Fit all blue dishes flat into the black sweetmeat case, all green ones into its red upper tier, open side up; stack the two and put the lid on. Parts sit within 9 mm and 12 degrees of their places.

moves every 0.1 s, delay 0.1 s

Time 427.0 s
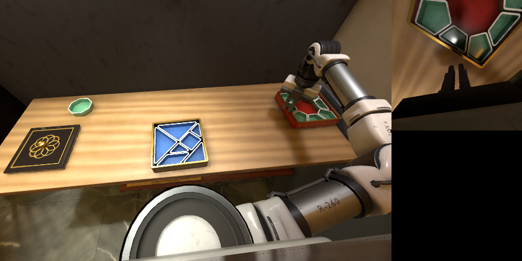C554 R592621365500600500579500438010e583568275 E494554

B500509500
hold
hold
hold
hold
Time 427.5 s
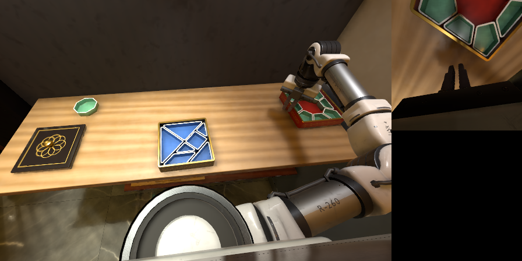C554 R592621365500600500579500438010e583568275 E494554

hold
R491500500500499500540
R480500500500498500540
R465500501501497499540
R454500502501496499540
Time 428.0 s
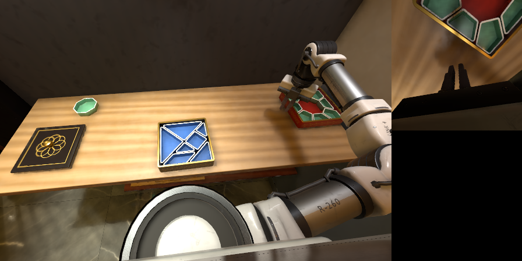C554 R586621365501600500580500440010e583568274 E494554

R447500503501495499540
R445500504501494500528
R445500504501494500500
R445500503501495500500
R444500502502495500500
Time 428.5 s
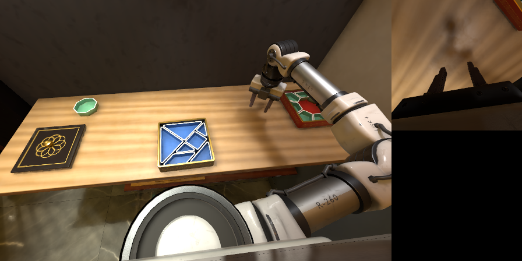C554 R558621366502600503585499448054e582566279 E494554

R444501502502495500500e493501518
R444500504501495500500e490502524
R445500505501494500500
R446499504501494499500
R446499502501495499500
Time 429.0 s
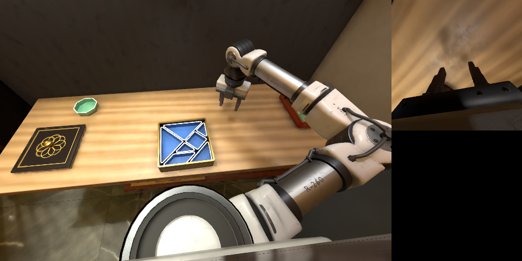C554 R527621368503600506590500457054e576566292 E494554

R445499503501495500500
R445500504502495500500
R445502505502495500500
R445502506501494500500
R445501506501494500500
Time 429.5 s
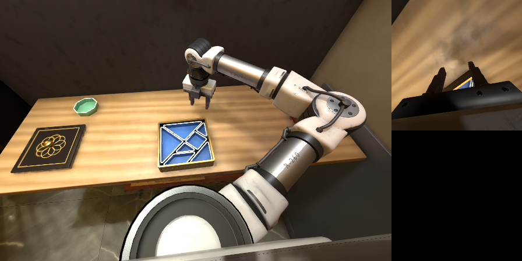C554 R497621370503600509594500466054e563564309 E494554

R444501504502495500500e468502531
R444500503502495500500
R444500504502495500500
R445501504502495500500
R445501504502494500500
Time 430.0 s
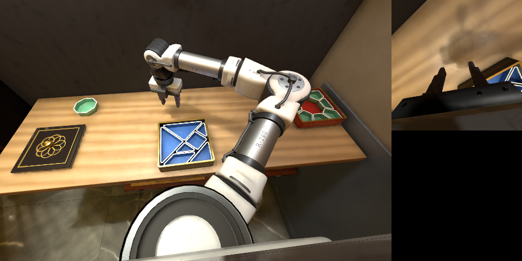C554 R467622373503599512597500475054e543564326 E494554

R445501504501494500500
R445500504501495500500
R445500504502495500500
R445499505502495500500
R446500505502495501500
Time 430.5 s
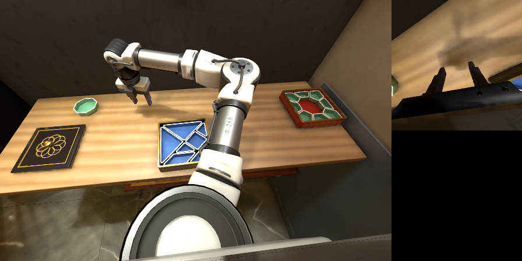C554 R437622375503599514599499485054e517563336 E494554

R446500505502494501500
R445500504502494500500
R444500504502495500500
R444501504502495500500
R445501505502495500500
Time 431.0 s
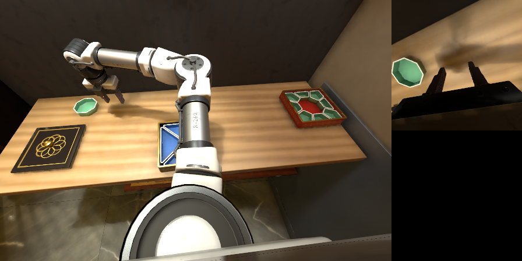C554 R407622378501599517600500495054e489564338 E494554

R445501505502494501500
R447501505502494501500
R454502505502496500500
R462504505502497500500
R475506504502497501500
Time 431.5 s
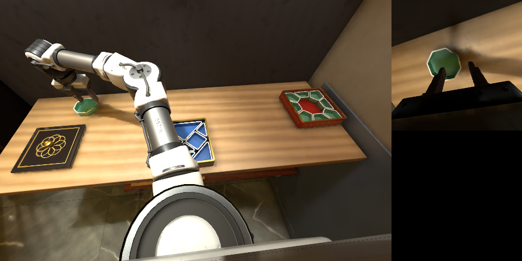C554 R379623380500598519600500504054e460567331 E494554

R487507503
R495505502
hold
hold
hold
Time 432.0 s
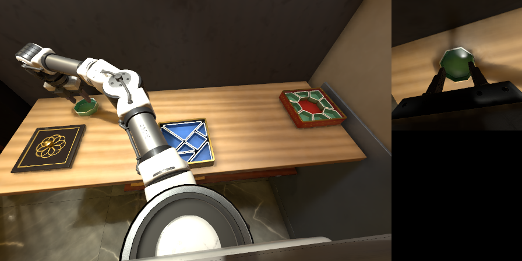C554 R374625381498598521600500506054e456568329 E494554

hold
hold
R500500501
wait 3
R501504499
R501508498
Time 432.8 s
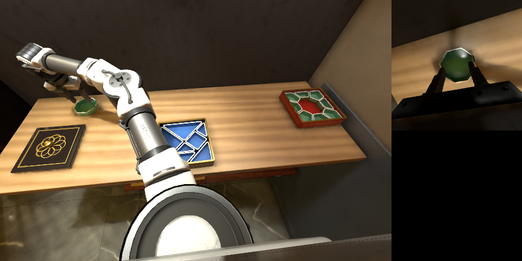C554 R374626381498598521600501506054e456569329 E494554

R501512499
R501514500
R501513500
R500511500
R499507500
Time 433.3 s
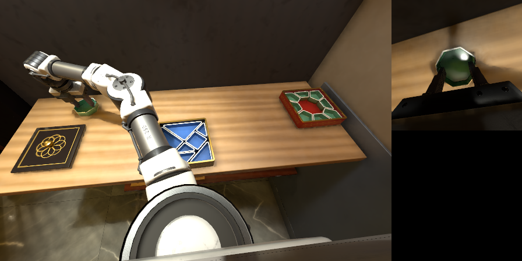C554 R374632380498598521600500506054e457572329 E494554

R500504500500500500516
R500502500
hold
hold
hold
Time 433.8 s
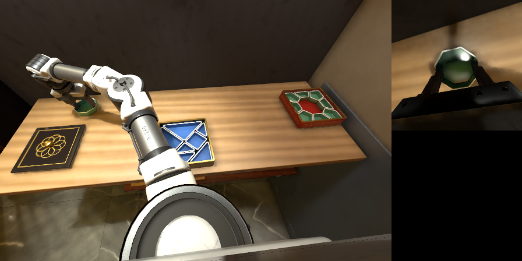C554 R374633380498598521600501506067e457572329 E494554

hold
R500496500
R501490500
R502478501
R507468500
R521466498500502500500
R537470498500503500500
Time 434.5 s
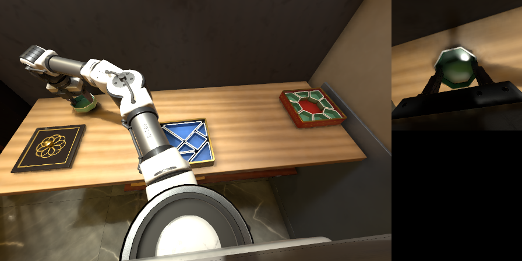C554 R377623380498598521600500506067e462566331 E494554

R548482499500504500500e551491517
R552494499499504500500
R554500499499504499500
R555500499500505499500
R554499499500505500500
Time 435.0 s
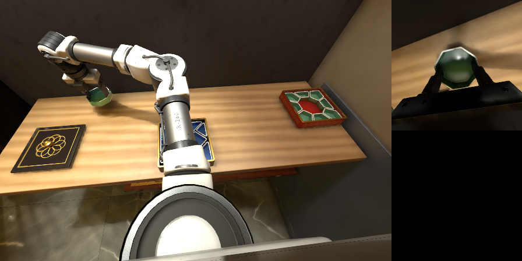C554 R403617380500598521600500499067e491562338 E494554

R553499500499505500500
R553499498499504500500
R553500496499504500500
R554501498500505500500
R555502500500505499500
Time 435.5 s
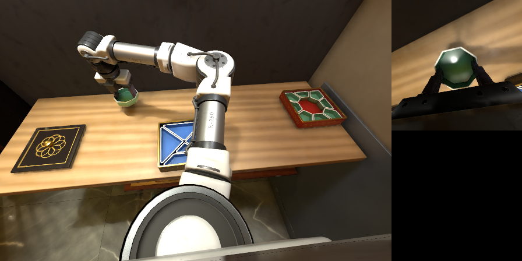C554 R432616379501598521600501490067e519561335 E494554

R556502500499505499500
R555501500499504500500
R554500499500504500500
R553500499500505500500
R553499500500505500500e539504477
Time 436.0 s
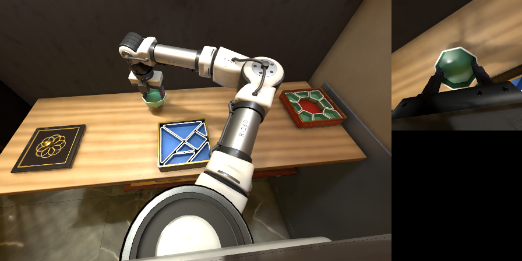C554 R462617378503598521598501482067e543560325 E494554

R553499500499504499500
R554499501499504499500
R555499501500505500500
R555499500500505500500
R554499499500505500500
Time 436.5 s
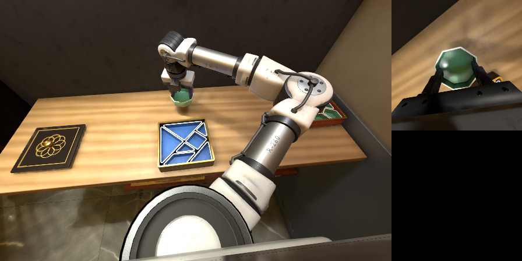C554 R491616379505598520596501473067e561561310 E494554

R552500499500504500500
R551500500500504500500
R552500500500505499500
R553500500500505499500
R555500500500505500500
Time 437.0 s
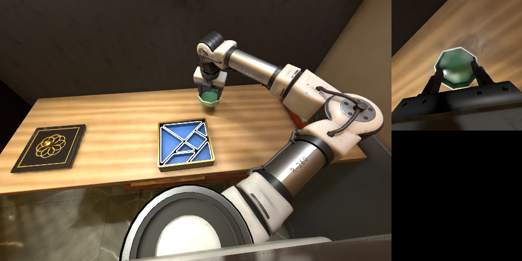C554 R520616378507598520594500465067e573562295 E494554

R556499499500505500500
R555499499500504500500
R554499499500504500500e511504478
R554498499500505499500e509505481
R554498499500505499500
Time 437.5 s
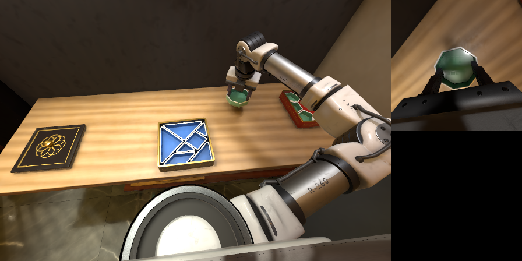C554 R550616378508598519590501457067e580564283 E494554

R554498499500504500500
R554499499500504500500
R553499500500505499500
R552499500500505499500
R553500501500505500500
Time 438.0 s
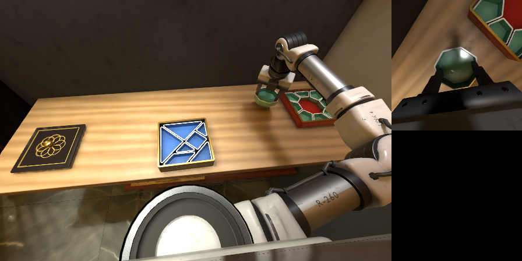C554 R579616378510598518586500450067e582565277 E494554

R554501502501505500500
R554501502501504499500
R554500501500504499500
R553500501500504500500
R551501501500505500500
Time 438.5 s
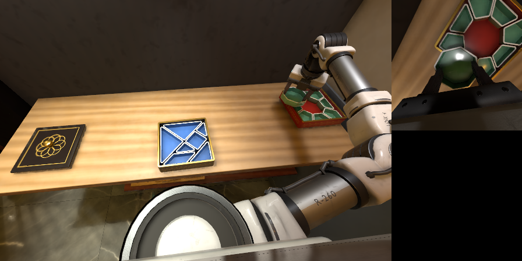C554 R608616378512598517582500443067e581566281 E494554

R544502500500504499500
R535503500500503499500
R523505500
R512507500500501499500
R504505501
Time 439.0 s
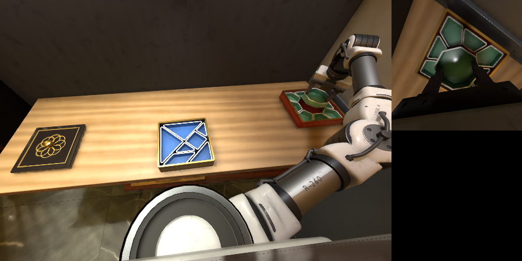C554 R627618378512598516579500438067e578568289 E494554

hold
hold
hold
hold
R499501499
R498503499
